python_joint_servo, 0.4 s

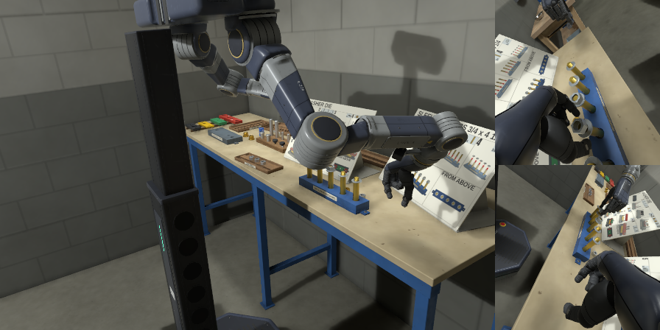R joints 84 50 -80 67 86 -90 -102, 376 -406 143, 0 0 -100, 14 99 0, 23, tips 16 20 124, 15 73 125, 7 43 74, -10 41 66, -22 39 60. L joints 32 55 -100 80 77 -44 -37, 437 -8 127, 0 1 -100, -15 99 1, 26, tips 15 -19 124, 15 -75 125, 6 -44 74, -10 -40 66, -21 -39 59. Torso joints 808. Base. Camera -357 -979 595, 43 83 -35, 87 -48 -8
right.servo_j([1.472, 0.879, -1.394, 1.175, 1.500, -1.576, -1.787])
right.gripper.move(0.023)
right.move_thumb(0.016, 0.020, 0.124)
right.move_index(0.015, 0.073, 0.125)
right.move_middle(0.007, 0.043, 0.074)
right.move_ring(-0.010, 0.041, 0.066)
right.move_little(-0.022, 0.039, 0.060)
left.servo_j([0.554, 0.955, -1.746, 1.393, 1.348, -0.774, -0.645])
left.gripper.move(0.026)
left.move_thumb(0.015, -0.019, 0.124)
left.move_index(0.015, -0.075, 0.125)
left.move_middle(0.006, -0.044, 0.074)
left.move_ring(-0.010, -0.040, 0.066)
left.move_little(-0.021, -0.039, 0.059)
torso.move(0.808)
base.move(0.000, 0.000, 0.000)

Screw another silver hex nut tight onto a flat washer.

right.servo_j([1.472, 0.880, -1.394, 1.175, 1.499, -1.576, -1.787])
right.move_little(-0.021, 0.039, 0.060)
left.servo_j([0.656, 0.719, -1.714, 1.591, 0.527, -0.875, 0.314])
left.move_index(0.015, -0.074, 0.125)
left.move_ring(-0.010, -0.041, 0.066)
